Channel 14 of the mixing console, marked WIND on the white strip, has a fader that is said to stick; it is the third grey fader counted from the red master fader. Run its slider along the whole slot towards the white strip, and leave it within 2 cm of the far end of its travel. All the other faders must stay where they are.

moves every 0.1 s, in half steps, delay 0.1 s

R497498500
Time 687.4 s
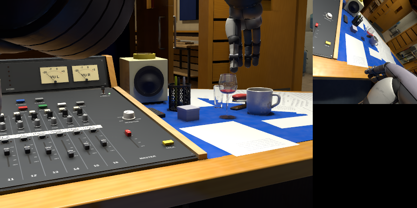C512 R536517416500600500536500593081t513490603i518589604m503590605r489590602e505429339

Rt506503501i500503499m500501500
Rt531522501i501508497m500508499r500503499
Rt548548489i503520488m500519496r499511496
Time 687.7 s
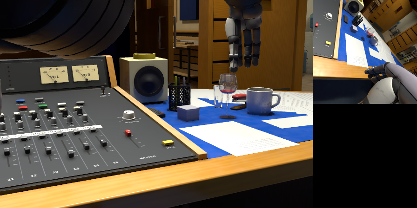C512 R536517416500600500536500593081t517492604i518591604m503590605r489590602e505429339

Rt541569472i504526481m500530487r497523487
Rt508573461i504523481m500528483r496525483
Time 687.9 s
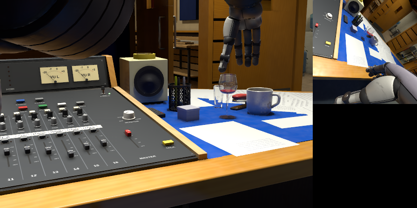C512 R536517416500600500536500593069t554521600i520602598m503604603r489598600e505429339

Rt488551470i502513487m500514490
Rt483526484i501504496m501508492
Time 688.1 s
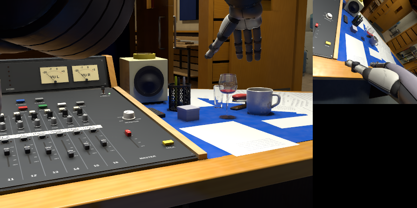C512 R536517416500600500536500593037t563569573i522616587m503623591r486615588e505429339

Rt491508495i499500500m500503497r500503497
Rt495496504i494481514m500482512r500493506
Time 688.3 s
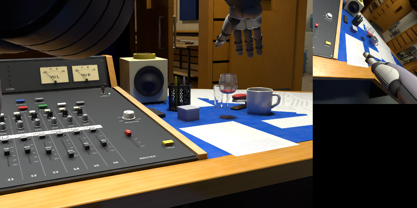C512 R536517416500600500536500593025t552583564i522617586m504626588r485619584e505429339

Rt493483510i492452522m500436514r502458518
Rt485471509i494435515m501416484r505424500
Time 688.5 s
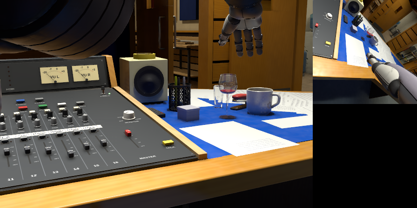C512 R536517416500600500536500593015t548581568i518604597m503614597r486614589e505429339

Rt476464500i498450504m502438463r506429466
Rt476469494m501475467r503460458
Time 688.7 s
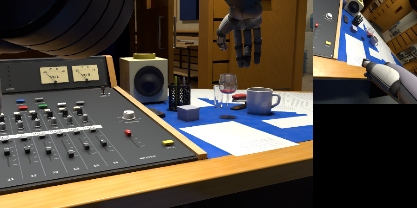C512 R536517416500600500536500593000t538563574i513560608m504549589r489556595e505429339

Rt485481495
Rt493492499i500496499m500498494
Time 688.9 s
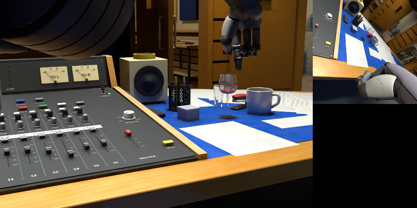C512 R536517416500600500536500593000t526547571i514547606m505538570r491535566e505429339

Rt499498499m500499495r500500495
R490502504500498500500t498498498i500497499
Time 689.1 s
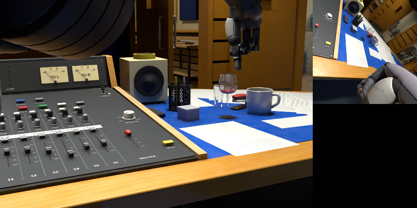C512 R536517416500600500536500593000t520539569i514544606m505537565r491534559e505429339

R477506507501494499500t499499499i500497499
R451518517504488499500t498499499
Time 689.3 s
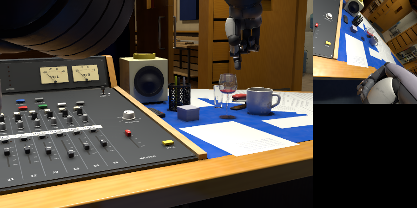C512 R535517416500600500535500594000t519538568i514542605m505536563r491534556e505429339

R421530528507480499500i500499500
R398538536508476500500i500499500
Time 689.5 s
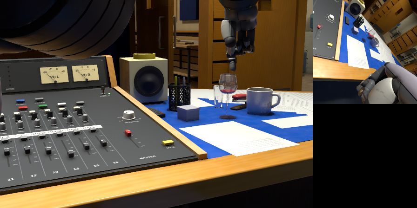C512 R531519418500600501532499595000t518538568i514541605m505536562r491534555e505429341

R386544541511472501500
R383546541511470501500
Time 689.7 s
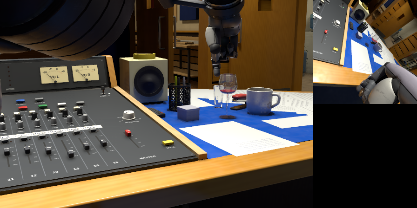C512 R522522421500600504525496597000t518537568i514541605m505536562r491534555e504430344

R382548542513470502500
R382548542511470501500
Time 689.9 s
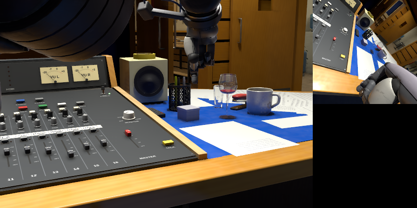C512 R513526425500600507516493598000t518537568i514540605m505536562r491534555e503431349

R382550542511470501500
R383550541511470501500
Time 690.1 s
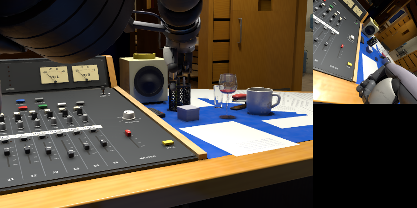C512 R503530428499599510508490599000t518537568i514540605m505536562r491534555e501433354

R385552542513470502500
R386554541513470502500
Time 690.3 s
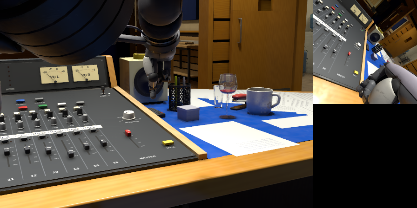C512 R496533431498599512501488599000t518537568i514540605m505536562r491534555e500434357

R387556542513470502500
R389558541511470501500
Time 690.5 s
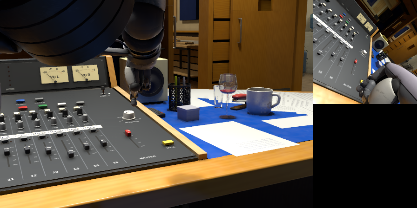C512 R484539436496599516491483598000t518537568i514540605m505536562r491534555e497440366

R389560541511470501500
R392564541511470501500
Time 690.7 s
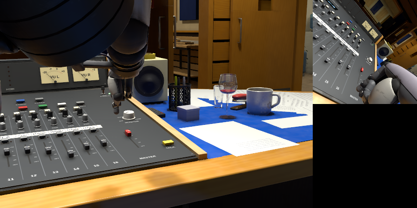C512 R475544439495598519482480596000t518537568i514540605m505536562r491534555e494444372

R394566541513470502500
R406566536511472501500
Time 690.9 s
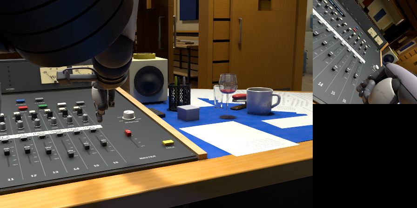C512 R466549443493597521474478594000t518537568i514540605m505536562r491534555e491450378

R420560531510476502500
R442548522507482502500
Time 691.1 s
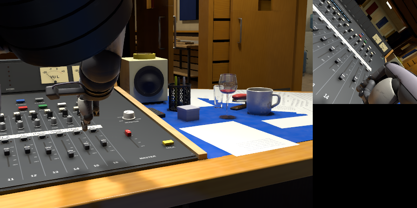C512 R458555446491597524467475591000t518537568i514540605m505536562r491534555e489456382

R462534515506488500500
R480522507
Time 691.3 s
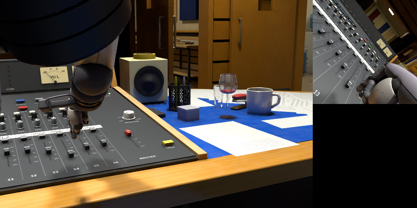C512 R454559448489596525462473588000t518537568i514540605m505536562r491534555e489461385

R490510504
hold
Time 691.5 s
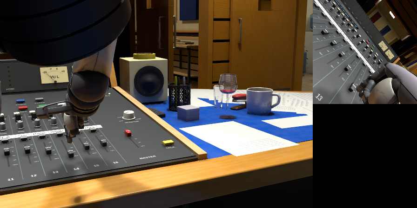C512 R452561449489596526460472588000t518537568i514540605m505536562r491534555e488462386

hold
hold
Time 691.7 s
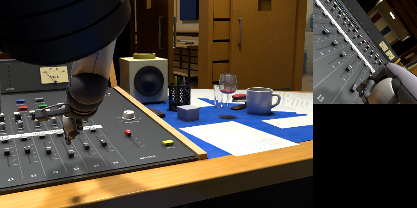C512 R452561449489596526460472587000t518537568i514540605m505536562r491534555e488462386

R499498499
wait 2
R497496497
hold
R499498499
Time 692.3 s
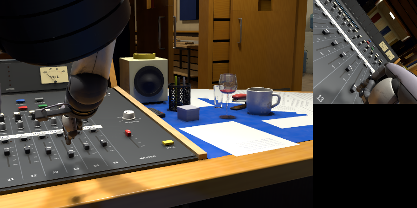C512 R452561449489596526460472587000t518537568i514540605m505536562r491534555e488462386

hold
hold
R501510501
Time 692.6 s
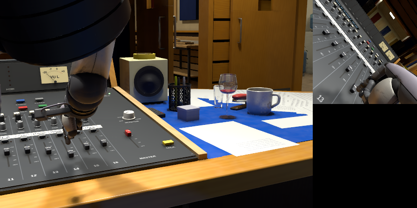C512 R452561449489596526460472587000t518537568i514540605m505536562r491534555e488462386

R504522504
R505536509
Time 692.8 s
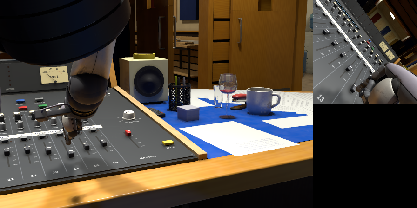C512 R452562449489596526460472587000t518537568i514540605m505536562r491534555e488462386

R505544512
R502542511
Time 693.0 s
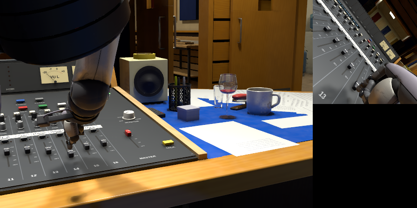C512 R453566450489596526460472587000t518537568i514540605m505536562r491534555e488466388

R501534510
R496520514
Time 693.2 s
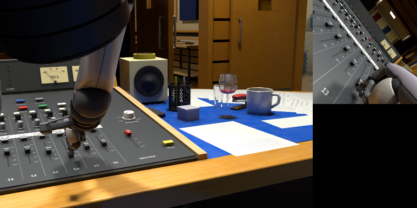C512 R453569451489596526460472587000t518537568i514540605m505536562r491534555e488470389

R491510519
R486502526
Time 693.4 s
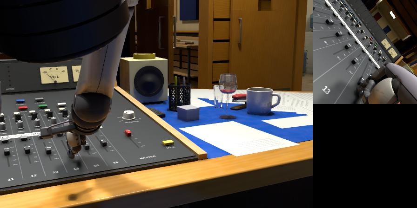C512 R452570453489596526460472587000t518537568i514540605m505536562r491534555e488471389

R483496535
R479492543
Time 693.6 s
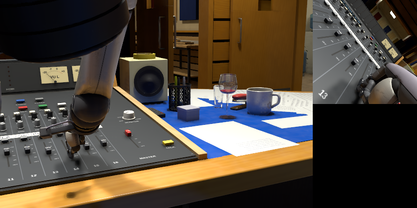C512 R451570455489596526460472587000t518537568i515540604m505536562r491534555e487473390

R476492551
R473492557
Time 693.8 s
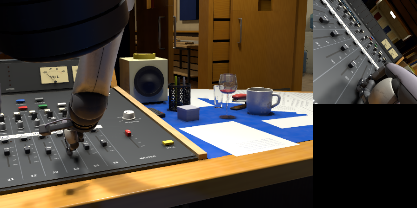C512 R449570459489596526460472587000t518537568i515540604m505536562r491534555e486474390

R472492558
R473490559i500501500
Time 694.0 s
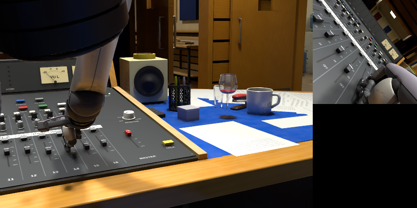C512 R447569464489596526460472587000t518537568i515540604m505536562r491534555e484477391

R472490558
R474492555
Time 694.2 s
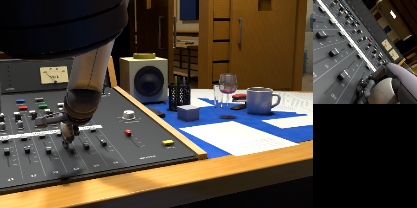C512 R445569469489596526460472587000t518537568i515539604m505536562r491534555e483480392

R476492548i499503501
R481494536i499504502
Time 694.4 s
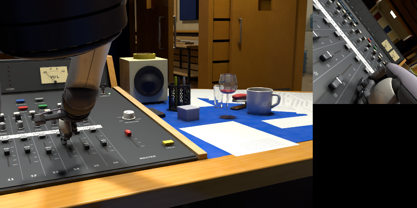C512 R443568474489596525460472587000t518537568i515540604m505536562r491534555e481483392

R487496525
Ri500501500
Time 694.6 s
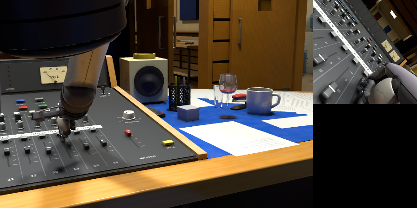C512 R442568476489596525460472588000t518537568i514541605m505536562r491534555e480485393

Ri500499500
Ri500502501
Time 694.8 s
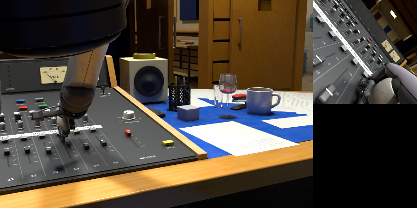C512 R441568477489596526460472587000t518537567i515538604m505536562r491534555e480486393

Ri500502501
Ri499504501
hold
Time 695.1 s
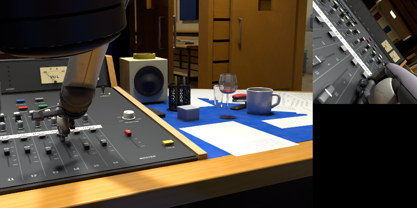C512 R441568477489596526460472587000t518537567i515537604m505536562r491534555e480486393

R500496494
R503494489i499506502
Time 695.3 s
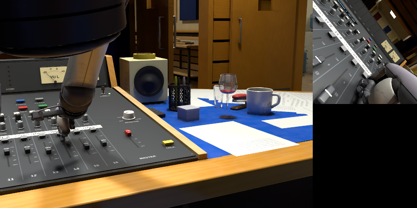C512 R441568477489596526460472587000t518537567i515538604m505536562r491534555e480486393

R508482479i499506502
R513466470i499503501
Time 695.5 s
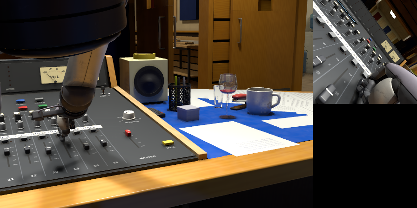C512 R442567476489596526460472587000t518537567i514542605m505536562r491534555e480484392

R518442460i500499500
R521422452
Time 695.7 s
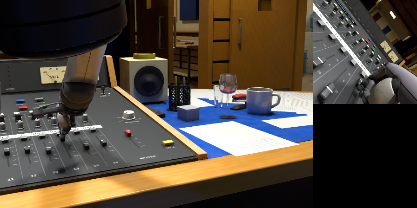C512 R443563473489596526460472587000t518537567i514543605m505536562r491534555e481478391

R521408449i500497499
R521408449
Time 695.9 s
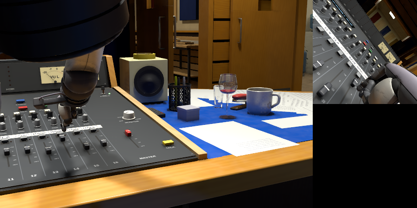C512 R445556469489596526461471587000t518537567i514541605m505536562r491534555e483469389

R518420457i500499500
R512440468
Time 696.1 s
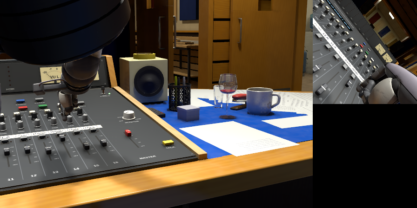C512 R447549465489596526461471587000t518537567i514540605m505536562r491534555e485461386

R507462481
R502480490
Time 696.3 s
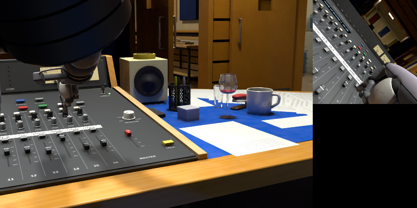C512 R448545463489596526461472587000t518537567i514540604m505536562r491534555e486458384

hold
hold
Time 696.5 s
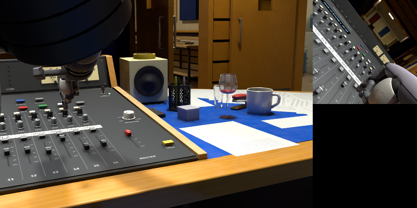C512 R448544462489596526461472587000t518537567i515540604m505536562r491534555e486457383

hold
hold
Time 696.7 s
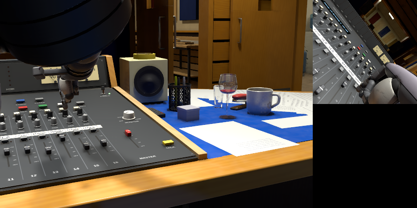C512 R448544462489596526460472587000t518537567i515540604m505536562r491534555e486457383

hold
hold
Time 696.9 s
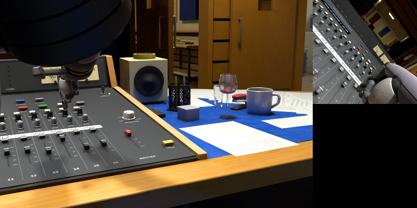C512 R448544462489596526460472587000t518537567i515540604m505536562r491534555e486457383

hold
hold
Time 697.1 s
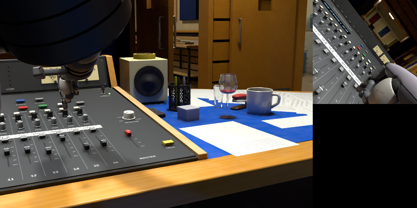C512 R448544462489596526460472587000t518537567i515540604m505536562r491534555e486457383

hold
hold
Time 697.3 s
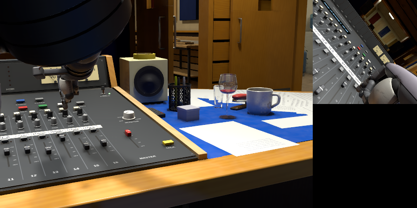C512 R448544462489596526460472587000t518537567i515540604m505536562r491534555e486457383

done
